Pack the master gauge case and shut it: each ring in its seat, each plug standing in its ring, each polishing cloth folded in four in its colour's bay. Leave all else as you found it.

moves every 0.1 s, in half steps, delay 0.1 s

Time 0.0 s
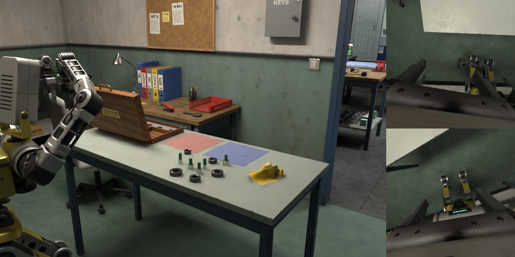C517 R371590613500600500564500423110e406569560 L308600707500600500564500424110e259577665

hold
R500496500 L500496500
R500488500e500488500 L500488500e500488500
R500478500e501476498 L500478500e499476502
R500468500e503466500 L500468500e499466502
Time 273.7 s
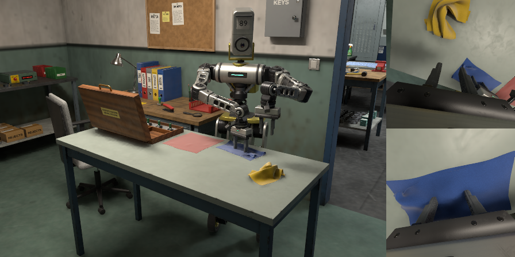C517 R566667685500600500435500576063e511594728 L590628638501600500412501547040e643589684

R500504500
R500502500500500500492
R500504500
R500506500
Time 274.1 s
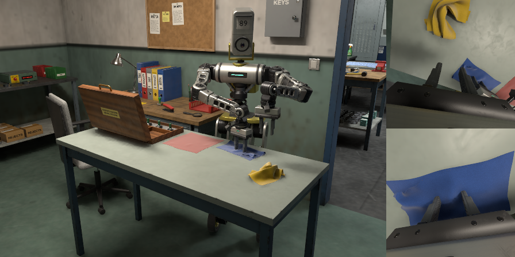C517 R566667685500600500435500576049e511594728 L590628638501600500412501547040e643588684

hold
R500506500500500500493
hold
R500506500500500500493
hold
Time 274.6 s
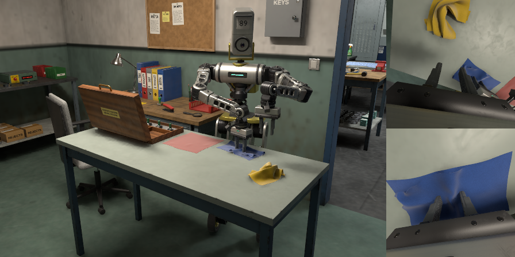C517 R566667685500600500435500576035e511594728 L590628638501600500412501547040e643589684

R500506500500500500492
hold
R500506500500500500493
hold
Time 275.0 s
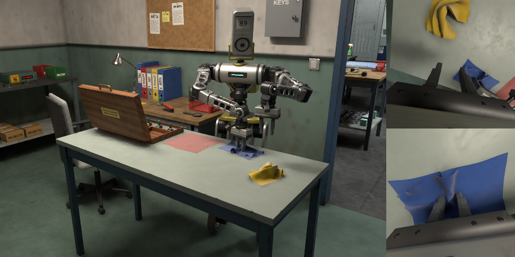C517 R566667685500600500435500576021e511594728 L590628638501600500412501547040e643589684

R500506500500500500492
hold
R500506500500500500494
hold
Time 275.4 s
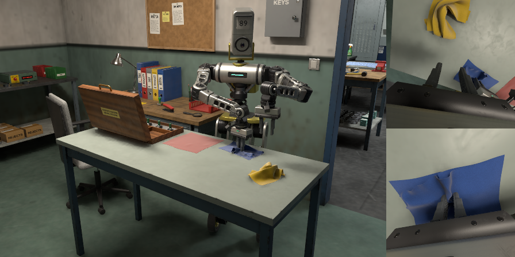C517 R566667685500600500435500576013e511594728 L590628638501600500412501547040e643589684

R500506500500500500494
R500506500500500500494
R500506500500500500494
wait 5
R500506500501500498514
R500504500501500498508
hold
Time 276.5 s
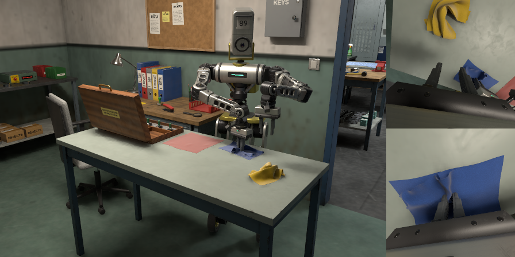C517 R566667685500600500435500576024e511594728 L590628638501600500412501547040e643589684

hold
R499504502500500500507
hold
hold
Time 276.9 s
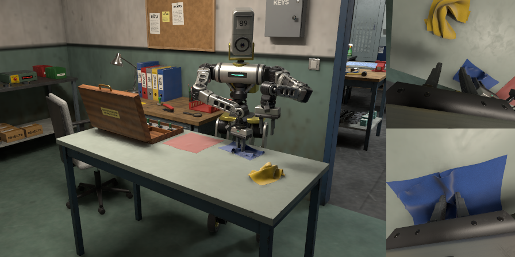C517 R566667685501600500435500576027e511594728 L590628638501600500412501547040e643588684

hold
R500506500500500500508
R500504500
hold
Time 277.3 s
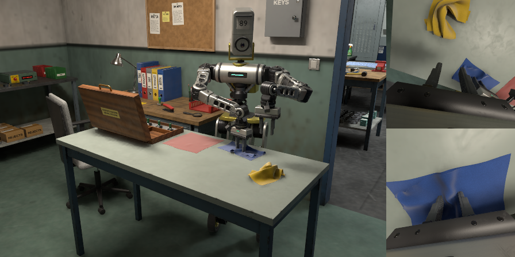C517 R566667685500600500435500576035e511594728 L590628638501600500412501547040e643588684

hold
R499504502500500500508
hold
R498502499
hold
R500504500500500500508
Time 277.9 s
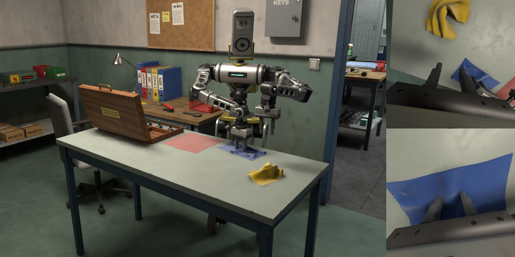C517 R566667685500600500435500576043e511594728 L590628638501600500412501547040e643589684

hold
hold
R499502502
R499502502500500500508
R500504500
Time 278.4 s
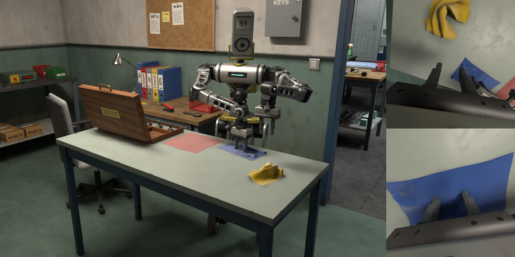C517 R566667685500600500435500576058e511594728 L590628638501600500412501547040e643589684

hold
hold
R500502500500500500508
hold
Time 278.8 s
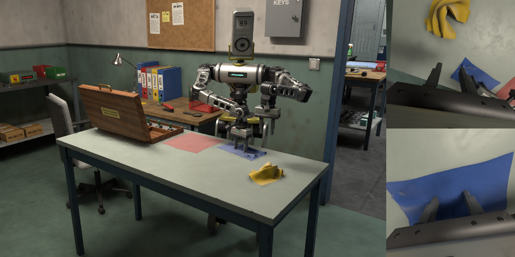C517 R566667685500600500435500576066e511594728 L590628638501600500412501547040e643588684

hold
hold
R500504500500500500508
hold
hold
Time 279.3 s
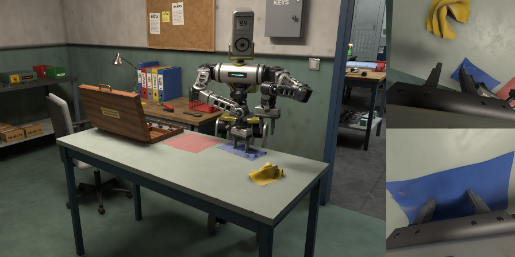C517 R566667685500600500435500576074e511594728 L590628638501600500412501547040e643588684

R499502502
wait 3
R501482498
R501462498
R498442506
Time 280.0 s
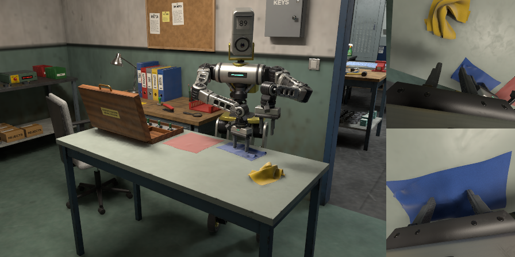C517 R566663685500600500435500576074e510592727 L590628638501600500412501547040e643589684

R491434513500500500488
R478434523
R466440534500498500478e447462510
R456450542500496500500e437464517
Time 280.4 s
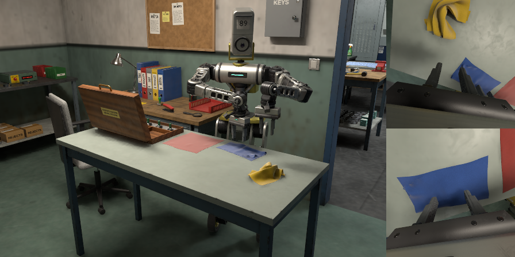C517 R562649690500600499434501576051e501585728 L590628638500600500412501547040e643588684

R454458545500496500494
R461470535
R473480525503498500500
R487490512
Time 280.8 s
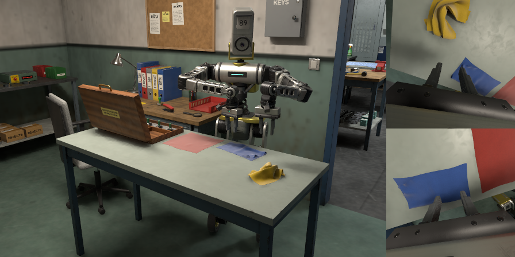C517 R553642697501600499433501574045e490580733 L590628638501600500412501547040e643588684

hold
hold
hold
R499518507
R497538513500500500497
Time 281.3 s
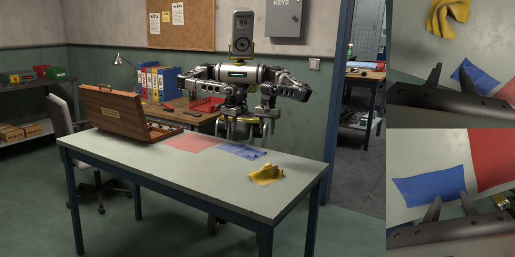C517 R553643698501600500433500574045e490581733 L590628638501600500412501547040e643588684

R494554516499500502507
R493564518
R494572513
R495570509e502532504
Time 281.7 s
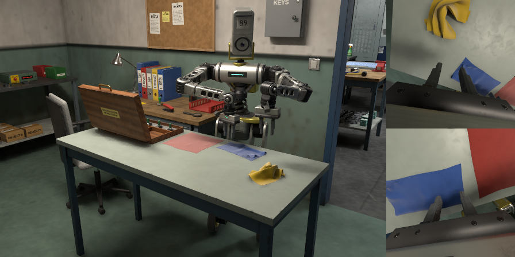C517 R552657702500600500433500574042e489588735 L590628638501600500412501547040e643588684

R496554505e504522501
R499534502
R499516502
hold
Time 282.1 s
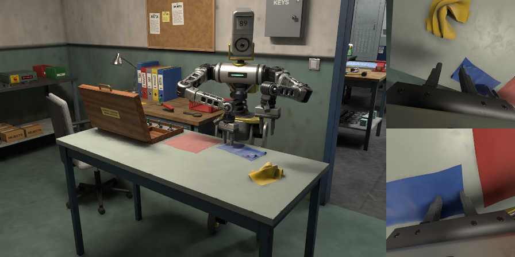C517 R551665702500600500433500574042e489592735 L590628638501600500412501547040e643589684

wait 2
R501500498
R500504500
R500506500
R500506500
